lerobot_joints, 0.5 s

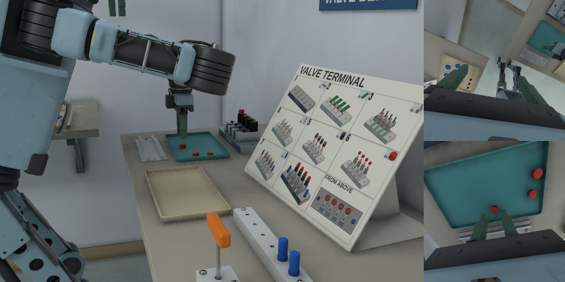R joints 95 25 -89 109 -106 90 -84, 411 -61 51, 0 0 -100, -20 -98 0, 30. L joints 10 127 45 121 -45 92 -129, 330 279 391, 0 0 -100, 0 -100 0, 110. Torso joints 444. Base. Camera -52 -1196 381, 42 86 -28, 90 -44 -1
{"right_j1.pos": 95.3, "right_j2.pos": 24.7, "right_j3.pos": -88.5, "right_j4.pos": 109.3, "right_j5.pos": -106.2, "right_j6.pos": 89.7, "right_j7.pos": -84.1, "right_grip.pos": 27, "left_j1.pos": 9.6, "left_j2.pos": 127.4, "left_j3.pos": 44.7, "left_j4.pos": 121.0, "left_j5.pos": -44.8, "left_j6.pos": 91.7, "left_j7.pos": -129.1, "left_grip.pos": 100, "t1.pos": 443.9, "forward.pos": 0.0, "left.pos": 0.0, "turn_left.pos": 0.0}

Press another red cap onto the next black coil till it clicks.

{"right_j1.pos": 92.8, "right_j2.pos": 24.6, "right_j3.pos": -90.5, "right_j4.pos": 107.4, "right_j5.pos": -109.2, "right_j6.pos": 87.2, "right_j7.pos": -85.1, "right_grip.pos": 27, "left_j1.pos": 9.7, "left_j2.pos": 127.3, "left_j3.pos": 44.7, "left_j4.pos": 121.1, "left_j5.pos": -44.8, "left_j6.pos": 91.7, "left_j7.pos": -129.1, "left_grip.pos": 100, "t1.pos": 443.9, "forward.pos": 0.0, "left.pos": 0.0, "turn_left.pos": 0.0}
